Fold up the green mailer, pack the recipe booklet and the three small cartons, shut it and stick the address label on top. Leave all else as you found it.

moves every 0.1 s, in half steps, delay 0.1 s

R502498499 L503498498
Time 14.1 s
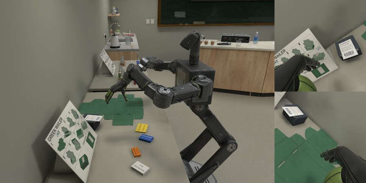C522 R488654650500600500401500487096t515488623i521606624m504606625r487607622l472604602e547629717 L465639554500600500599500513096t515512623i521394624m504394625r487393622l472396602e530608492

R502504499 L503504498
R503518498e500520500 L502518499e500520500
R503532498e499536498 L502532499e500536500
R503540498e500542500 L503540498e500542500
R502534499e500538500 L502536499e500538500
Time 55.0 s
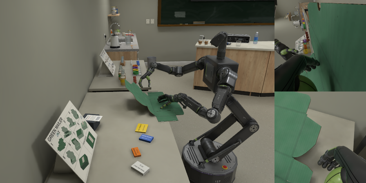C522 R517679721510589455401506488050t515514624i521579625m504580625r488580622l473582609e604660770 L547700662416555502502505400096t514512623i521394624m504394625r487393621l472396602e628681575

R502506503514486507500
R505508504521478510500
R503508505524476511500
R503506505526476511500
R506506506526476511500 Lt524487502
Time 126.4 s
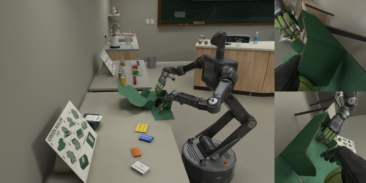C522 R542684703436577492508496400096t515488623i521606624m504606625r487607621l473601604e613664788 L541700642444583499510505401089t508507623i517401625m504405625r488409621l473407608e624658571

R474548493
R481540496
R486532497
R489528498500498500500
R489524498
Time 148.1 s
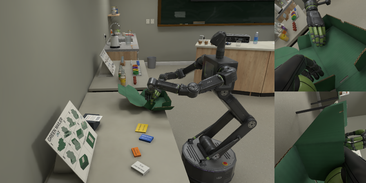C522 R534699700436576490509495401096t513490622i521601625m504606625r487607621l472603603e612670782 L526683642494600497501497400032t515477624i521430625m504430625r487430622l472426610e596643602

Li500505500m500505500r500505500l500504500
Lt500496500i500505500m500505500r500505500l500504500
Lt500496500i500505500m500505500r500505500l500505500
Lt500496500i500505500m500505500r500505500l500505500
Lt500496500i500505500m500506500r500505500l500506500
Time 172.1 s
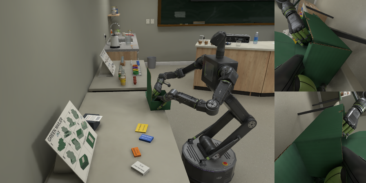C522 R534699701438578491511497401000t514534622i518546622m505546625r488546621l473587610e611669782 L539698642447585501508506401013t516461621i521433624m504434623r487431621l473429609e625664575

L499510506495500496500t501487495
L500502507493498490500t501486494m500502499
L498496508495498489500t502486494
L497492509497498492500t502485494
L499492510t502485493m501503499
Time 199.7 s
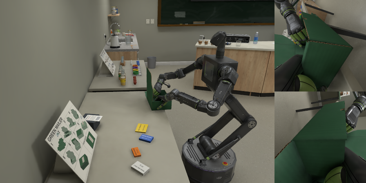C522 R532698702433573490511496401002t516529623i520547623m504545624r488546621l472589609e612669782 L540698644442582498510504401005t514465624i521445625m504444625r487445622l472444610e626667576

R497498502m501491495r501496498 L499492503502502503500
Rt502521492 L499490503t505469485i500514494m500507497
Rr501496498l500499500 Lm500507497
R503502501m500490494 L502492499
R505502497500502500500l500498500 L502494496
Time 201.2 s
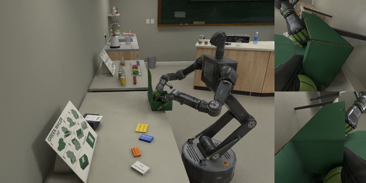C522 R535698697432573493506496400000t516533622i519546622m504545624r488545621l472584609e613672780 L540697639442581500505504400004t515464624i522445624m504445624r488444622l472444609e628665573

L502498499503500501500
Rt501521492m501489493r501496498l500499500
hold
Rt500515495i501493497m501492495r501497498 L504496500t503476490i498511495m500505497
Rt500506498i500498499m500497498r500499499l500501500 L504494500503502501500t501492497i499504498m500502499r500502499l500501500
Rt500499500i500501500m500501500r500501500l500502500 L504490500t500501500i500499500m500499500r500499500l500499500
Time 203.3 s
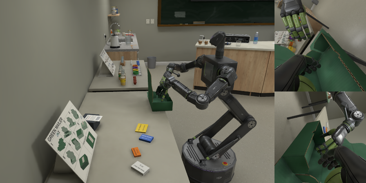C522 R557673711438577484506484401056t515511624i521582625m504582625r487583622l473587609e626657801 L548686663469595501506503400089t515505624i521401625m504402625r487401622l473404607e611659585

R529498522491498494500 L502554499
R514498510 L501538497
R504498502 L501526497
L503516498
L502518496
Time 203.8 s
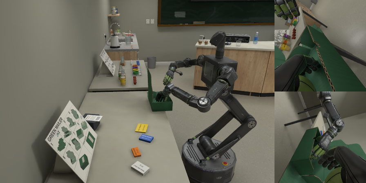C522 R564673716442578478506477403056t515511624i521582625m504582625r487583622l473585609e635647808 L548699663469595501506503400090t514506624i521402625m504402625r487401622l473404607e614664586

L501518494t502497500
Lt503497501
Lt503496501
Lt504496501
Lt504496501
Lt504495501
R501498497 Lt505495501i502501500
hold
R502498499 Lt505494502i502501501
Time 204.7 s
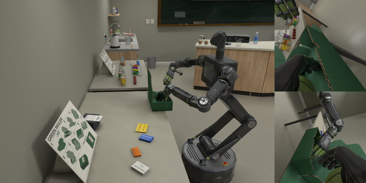C522 R564673716442578478506477403056t515511624i521582625m504582625r487583622l473585609e635647808 L548699663468595501507503400090t513506624i520401625m504402625r487401622l473404606e614664586

Lt505494502
Lt505494502
hold
R502502503496500498500t500512500i500488500m500488500r500488500l500489500 Lt506494501
R509508511494498494500 L502522496
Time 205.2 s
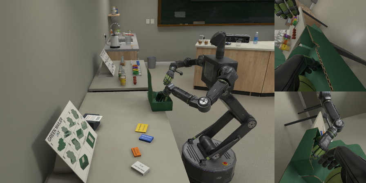C522 R565673716442578478506477403056t515511624i521582625m504582625r487583622l473585609e635647808 L548699663468595501507503400089t514506624i521401626m504402625r487401622l473404606e614664586

R516512521491498494500t500511500i500488500m500488500r500488500l500490500 Lt506493501i501502500
R519516526487498491500t500510500i500489500m500488500r500487499l500490500 L502524496
R518518529486498490500t500510500i500489500m500489500r500488500l500489500
R517518527486498490500t500510500i500496500m500494500r500494500l500490500 L502526496t507492502
R516516521487498491500t500504500i500496500m500496500r500497500e520476506
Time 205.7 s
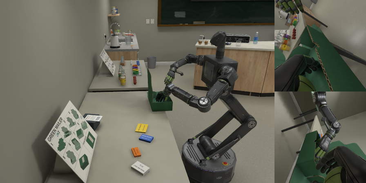C522 R570676722447579469506467406020t515528625i521563625m504563626r487563622l473567610e642635813 L548699663467595501506503400090t514506624i521401625m504402625r487401622l473404606e614664586

R511516521490498492500i500500501m500499500e532524501 Lt507491502
R511518524490498492500t501505498i500496499m500497499e541552497
R510518527490500492500t500501500i500499500m500499500e542550494 Lt508491502
R511516524489498490500t500501500i500499500 Lt508490502
R510524530487498487500 Li502503501
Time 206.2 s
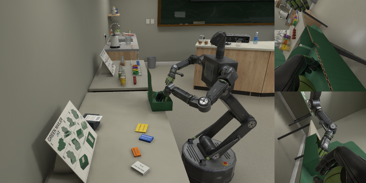C522 R574681729453579460505456410009t515535624i521559625m504559625r487560622l473562610e652640813 L548699663467595500506503400090t514506624i521401625m504402625r487401622l473403606e614664586

R510540541479496483500
R508552549474496481500
R504558547473496480500 Lt509490501
R501568535471496478500e499576462
R497582521471496478500e487582454 Lt509489501
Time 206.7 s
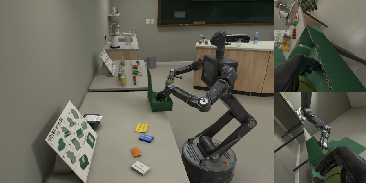C522 R578692740467574442499438422010t515534624i521559626m504559626r487560622l473562610e660657807 L548699663467594501506503400090t514506624i521401625m504402625r487401622l473403606e614664586

R493592507473496480500e470576450 Lt509488502
R486596497476496482500e458570446
R481594486480496484500e450564442
R474586474488498489500e445554440 Li502504500
R470568472494498494500e449540447 Lt510488502
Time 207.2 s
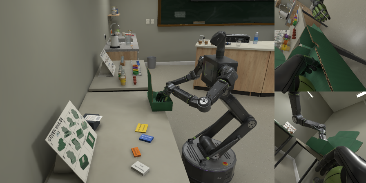C522 R576717741481560423490420440010t515534624i521559626m504559626r487560622l473562610e651678792 L548699663467594501506503400090t514506624i521401625m504402625r487401622l473403606e614664586

R476546477e463524465 Lt510487502
R486526485
R493510493
R496502498 Li501505501
Lt510486503i501506502
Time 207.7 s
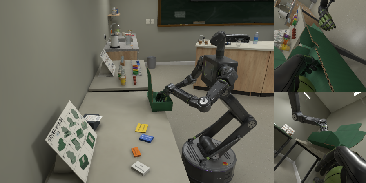C522 R571728736483558420489419443010t515534624i521559626m504559626r487560622l473562610e642685784 L548699663467594500506502400090t515506624i522400624m504402625r487401622l473403606e614664586

hold
R495498496
R487496491
R480490484 Lt510486502
R474480481 Li501506501
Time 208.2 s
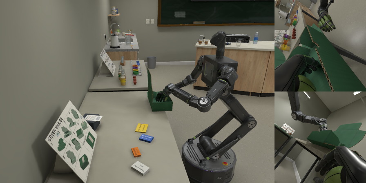C522 R570728735483559421489419443010t515534624i521559626m504559626r487560622l473562610e641685783 L548699663467594500506502400089t515505625i521401625m504402625r487401622l473403606e614664586

R474464486501500502500 Lt504493501i500504501m500501500
R482444495503500505500 Lt501492501i500505501m500502500
R491432504507494510500 Lt501491501i500506501m500503500
R493432507512488511500e492464536 Lt501491502i500505501
R490438507519484511500e481458536 Lt502493502i501503501m500500501
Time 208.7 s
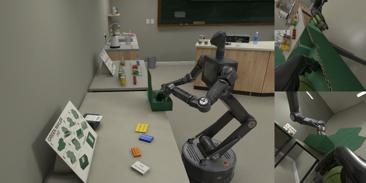C522 R565714734483561423495421439010t515534624i521559626m504559626r487560622l473562610e641682786 L548699663468595501506503400089t513506624i520402625m504404625r487401622l473403606e614664586

R488446503524480511500e472460530 Lt503494501m500499500
R487452501525478510500 Lt503495501i501502500
R484456498527478509500 Lt503492502i501503501
R481456493530480507500r501500500
R474452486531482504500 Lt503494501i501502500
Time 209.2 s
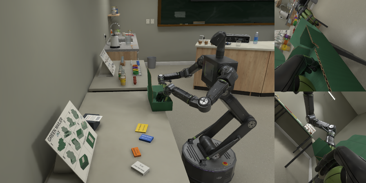C522 R562701735490577437515438423010t515534624i521559626m504559626r487560622l473562610e633671794 L549699664468595501507503400089t512507624i519402626m504403625r487401622l473403606e614664586

R466448477531484499500 Lt503493501
R459444469531486497500 Lt503489502i501504501m500501501
R462448470531488497500m500501500 Lt503491502
R470462476524492496500r499500500 Lt503493502i501503501m499500500
R482478483513496499500 Lt503494501i501502500m500499499
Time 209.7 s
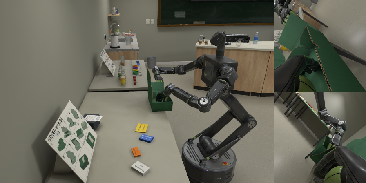C522 R553688730498592461526462411010t515534624i521559626m504559625r488560622l473562610e615663791 L549699663468595501507503400088t512506624i519402626m504404626r487401622l473403606e614664586

R492490491504498500500 Lt503493501i501503500
hold
Lt503494502i501502501
hold
R497496495502502499500t500489500i500511500m500511499r500512500l500511500 Lt503495501i501501500
R495486489503504498500t500478500i500522500m500527499r499522500l500517501 Lt503495501
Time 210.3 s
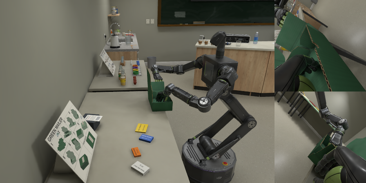C522 R552686729500593464527465410010t515534624i521559626m504559625r487559622l473562610e611661788 L549699664468595501506503400089t512507624i519402626m504403625r487401622l473403606e614664586

R491474482507510496500t500474500i500523500m500529498r500525500l500523500 Lt503492501i501503500
R487460473511516495500i500518500m500523498 Lt503493502i501502501
R484452468513518494500m500520497r501509500l501508499 Lt503494501
R483450466513518494500m500514498l500504499 Li502501501
R486456471510518493500m500508499l500504499 Lt503496501
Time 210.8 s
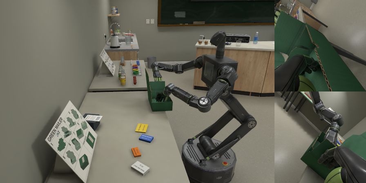C522 R549678724500596471516472405067t515507624i521586626m504592623r487587622l473586610e607658787 L548699664468595501507503400089t512507624i519402625m504403625r487401622l473403606e614664586

R489466479508514495500e484478498
R493478485506508498500m500501501 Lm500499500
Rm499499501 Lt503497501
Rm499496502
Rm499493502
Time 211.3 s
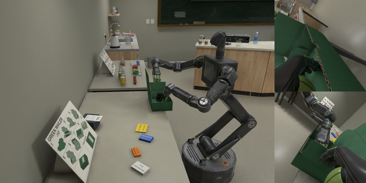C522 R547670719501598478504478403072t515506624i521587626m504599623r488588622l472590609e603653786 L548699664468595501507503400090t512507624i520402626m504402625r487401622l473403606e614665586

Rm500491502 Lt503496501
Rm500492501
Rm501494501
hold
hold
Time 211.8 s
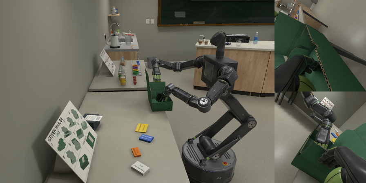C522 R547670720500597477505477403066t515506624i521587626m504587625r488588622l472590609e604653786 L548699664468595501507503400090t512507624i520402626m504402625r487401622l473403606e614665586

R499500484
R499500469502498499500
R502500451503496501500
R500502438504496502500m500501500
R502508432506496506500m500502500
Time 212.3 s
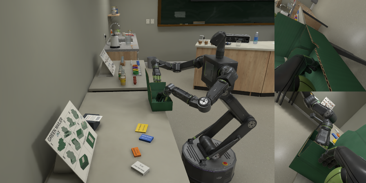C522 R547670714501598478506478403065t515506624i521587626m504585626r488588622l472590609e601654783 L548699664468595501507503400090t512507624i520402626m504402625r487401622l473403606e614665586

R498516435509498511500
R496528438513500516500m499503500
R493542445515502519500i500504499
R491552460517502522500i500505499
R489560476515502524500i500505499
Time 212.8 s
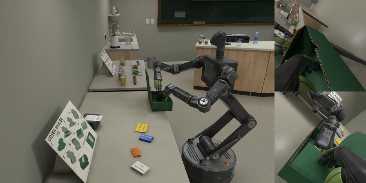C522 R546677698490599488509489401065t515506624i521585626m504587626r488588622l472590609e596656775 L548699664468595501507503400090t512507624i520402626m504402625r487401622l473403606e614665586

R486562493514504525500
R484560505514504525500
R483552514512504518500
R479544516509504513500i499499501m501499500
R483532514505502508500i499498501 Lt503497501
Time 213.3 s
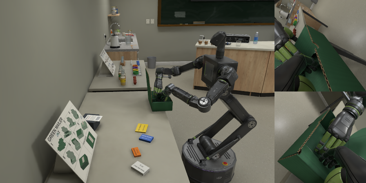C522 R542692696469595502507504400068t515506624i521590625m503589626r488588622l472590609e598661774 L548699663467595501507503400090t512507624i520402626m504402625r487401622l473403606e614665586

R487520509i499497501
R492510505501500502500i500496500
Ri500496500m500499499
Lt503496501
R499500498i500496500
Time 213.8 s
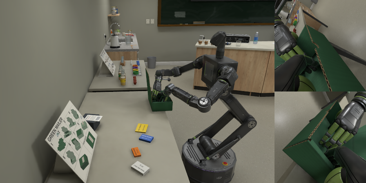C522 R539697699465594504506507400067t515506624i521589625m504588625r488588622l472590609e600662775 L548699663468595501507503400090t512507624i520402626m504402625r487401622l473403606e614665586

Rt500505500i500499500m500495500r500495500l500494500
R497500499497500499500
R497502499496498500500t500505500m500499501l500495500
R498504501496498500500t500505500m500501500r500495500l500495500
R498504501r500495500l500494500
R497504499499500498500t500504500r500495500
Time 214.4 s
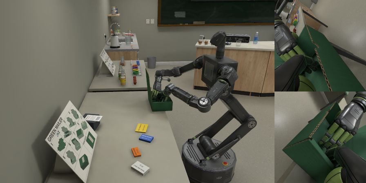C522 R539697698465594502507504400060t515512624i521588625m504586625r488583622l473583609e600663775 L548699663468595501507503400090t512507624i520402625m504402625r487401622l473403606e614665586

R499502498t500504500r500500499l500495500
Rr500501500l500494500
R498500501498500501500t500503500r500501500
R499500503496498500500t500503500l500495500
R498500504493496500500t500503500l500495500
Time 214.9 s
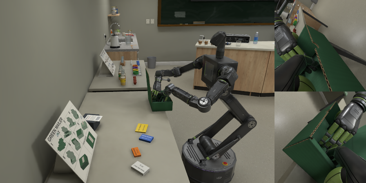C522 R539697698465594500507503400055t515517624i521588625m504586625r488582622l472574609e601663775 L548699663468595501507503400090t512507624i520402625m504402625r487401622l473403606e614665586

R499502506492496498500t500503500l500495500
R497502507489498498500t500503500l500501500
R497500507492498498500t500503500l500501500
R499500506494498499500t500498500l500504500
Rt500507498i500494500m500497500r500499500l500511500
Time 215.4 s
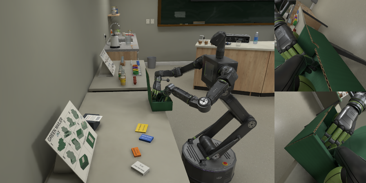C522 R539698699466594492510495401051t515522624i521589625m504586625r488582622l472573609e603664777 L548699663468595501507503400090t512507624i520402625m504402625r487401622l473403606e614665586

Rt501520495i500487500m500493500r500497500
Rt503533489i500480499m500490499r500495499
Rt503529488i500481498m500491498r500498500l500501500
Rt503525489i500480496m500489498r500495499l500498500
Ri500481496m500490499r500495500
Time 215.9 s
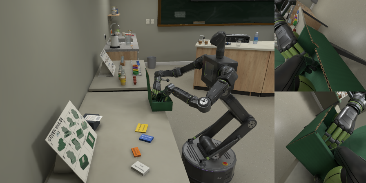C522 R538698700466594491510494401022t516540620i521578625m504577624r488578621l472584609e603665778 L548699663468595501507503400090t512507624i520402626m504402625r487401622l473403606e614665586

Rt503523490i500481496
Rt503524489i499482496m500492499r500496500l500498500
Rt503525488i499484496m500493499r500496499
Rt503525487m500494499r500496499l500498500
Rt503525487i500487496m500494499r500496500l500498500
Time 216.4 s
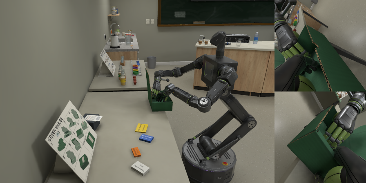C522 R538698701466594491510494401009t516544620i521568624m504569624r488571621l472580609e604664778 L548699664468595501507504400090t512507624i520402626m504402625r487401622l473403606e614665586

Rt503525487m500495499l500498500
Ri500488497m500495499r500497500l500498500
Rt503525486m500495499r500497500l500498500
Rr500497500l500498500
R501498487501500502500l500498500
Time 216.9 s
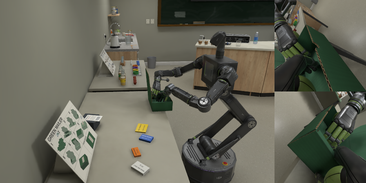C522 R538698701466594491510494401004t516546620i521565624m504565624r488567621l472578609e603664778 L548699664468595501507504400090t512508624i520403626m504402625r487401622l473403606e614665586

R501496490503502505500t504526485r500497499l500498500
R500496493507502507500r500497499l500498500
R498494497514506510500l500498500
R497492499516508514500t503525485m500495498l500498500
R495492503516508514500t503526485i499486496m500492498l500498500
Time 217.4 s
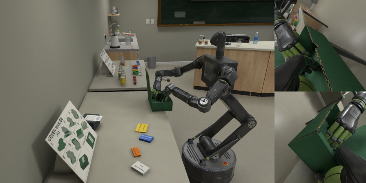C522 R538698701462592498508501400004t517547620i521565624m504566624r487566621l473575609e603664778 L548699663468595501507504400090t512507624i519402626m504402625r487401622l473403606e614665586

R494492506515508512500i499485495m500492497l500498500
R494490509513508513500m500491497r501495499l500498500
R492490510513508513500i499483495m500490496l500498500
R491488513513508513500 Lt504498501
R491488513509508511500
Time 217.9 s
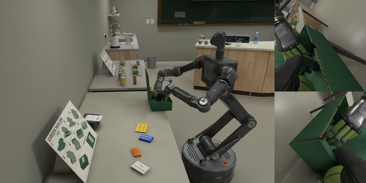C522 R537697703453587513501515401004t517548621i521567625m504568625r488567622l473572609e602663778 L548699664467594500507503400089t510504624i519400625m504402625r487401622l473403606e614664587

R491490513507508510500m500489496r500494498l500498500
R492492510505506508500
R495492508 Lt507499501
Ri500483495l500498500 Lt508497501i502507501m500501500
Li502508502
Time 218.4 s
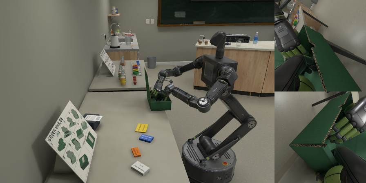C522 R537696704449584519497520402005t516547621i521567625m504568625r488567622l473569609e602662778 L548699664467594501506504400089t507503624i519397624m504402625r487401622l473403606e614665587

Lt508496501
Rt501519490i499488497m500491497r500495499l500498500 Lt508497501i502508502
R498494504498500501500t500513494i499491498m500493498r500496499 Lt508498501
R498496501493498500500t499510496i499493499m500494498r500497499 Lt508499501i502507502
R500496500490496499500t499507497i500495499m500495498 Lm500499500
R502496499486492500500t499506497i500496499m500496498l500499500 Lt509500501
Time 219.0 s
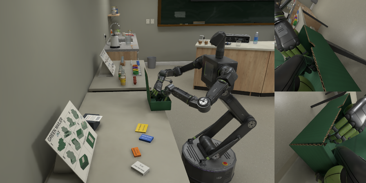C522 R537697704449585515498517401006t516546622i521567625m504567625r487567622l473567609e603663779 L548700664467594501506503400088t506503623i519397624m504403625r487401622l473403606e614665587

R502496499478488500500r500498499
R502498499478488500500t499506497i500497499m500497499 Li502505501
R502500499484490501500t499506498i500498500e513498516
R502506499491494501500t499505498i500499500r500499500
R500512500496498500500 Lt509500501
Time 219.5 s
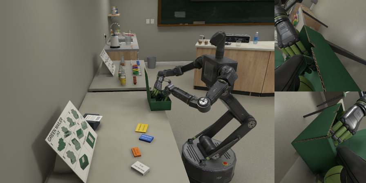C522 R537697704448585497508501400006t516544622i521566625m504566624r487566621l473566609e607663783 L548700664467594501506503400089t506504623i519397624m504402625r487401622l473403606e614665587

R500516500r500500501
R501522502
R501526502499498503500t500506498i500498499m500499500
R499530503t500506498r500499500
R499532503t501505498
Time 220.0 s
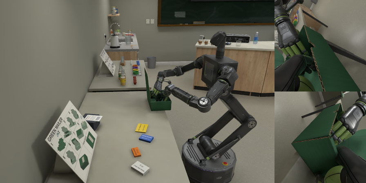C522 R537698704447585496507499400007t515543623i521565624m504565624r487565622l473566609e608663783 L548700664467594501506503400089t506503623i519397624m504402625r487401622l473403606e614665587

Rr500498500
R500532504501498502500
hold
Rr500498499
hold
